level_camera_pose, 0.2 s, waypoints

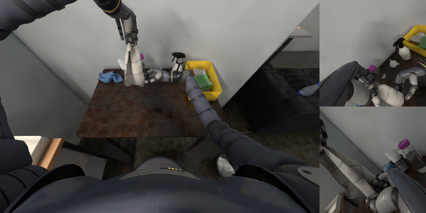R -82 407 430, -84 14 -52, -53 0 85, 14, tips 16 33 123, 21 62 124, 4 62 125, -12 60 122, -27 62 110. L -108 221 441, -1 100 0, -17 0 -98, 0, tips 16 -43 122, 21 -57 124, 4 -57 125, -12 -53 122, -28 -55 110. Base. Head 0 57. Camera 1301, 0 84 54, 100 0 0
R480602358416514448447500585014t500500500i500500500m500500500r500500500l500500500 L473555360499600500483500402000t500500500i500500500m500500500r500500500l500500500 B500500500 E500500

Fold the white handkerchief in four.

R480602357416514448447500585011t499500501i500498501m500497500 Lt500494498i500505498m500501499
